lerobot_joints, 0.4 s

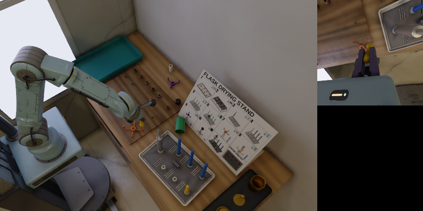R joints 17 19 -21 118 28 37 108, 473 -239 193, 36 -1 -93, -7 -100 -1, 11. Torso joints 514. Base. Camera 246 -743 1145, 29 45 -84, 80 -60 -5
{"j1.pos": 17.2, "j2.pos": 19.4, "j3.pos": -21.2, "j4.pos": 117.5, "j5.pos": 28.0, "j6.pos": 36.7, "j7.pos": 108.2, "grip.pos": 16, "t1.pos": 513.5, "forward.pos": 0.0, "left.pos": 0.0, "turn_left.pos": 0.0}

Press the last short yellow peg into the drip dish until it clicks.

{"j1.pos": 26.6, "j2.pos": 21.3, "j3.pos": -24.7, "j4.pos": 114.6, "j5.pos": 28.8, "j6.pos": 40.9, "j7.pos": 102.6, "grip.pos": 0, "t1.pos": 513.5, "forward.pos": 0.0, "left.pos": -0.1, "turn_left.pos": 0.0}
